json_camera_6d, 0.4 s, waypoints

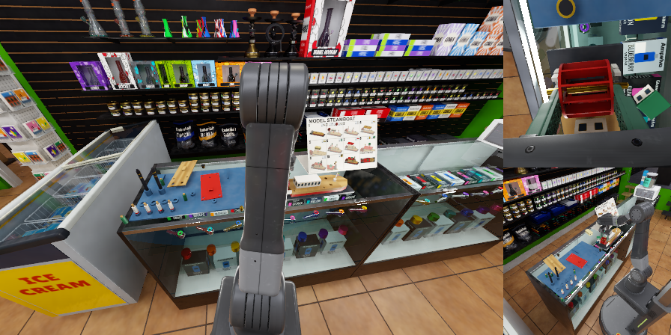R 137 44 760, 0 81 59, -15 -58 80, 53. Head 4 36. Camera 579, 0 -81 -59
{"arm": {"position": [0.137, 0.044, 0.760], "rotation": [-0.988, 0.092, -0.123, -0.153, -0.582, 0.799], "gripper": 0.053}, "head": [0.069, 0.628]}

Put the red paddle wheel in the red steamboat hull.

{"arm": {"position": [0.137, 0.055, 0.768], "rotation": [-0.989, 0.090, -0.120, -0.150, -0.582, 0.800], "gripper": 0.043}, "head": [0.071, 0.628]}
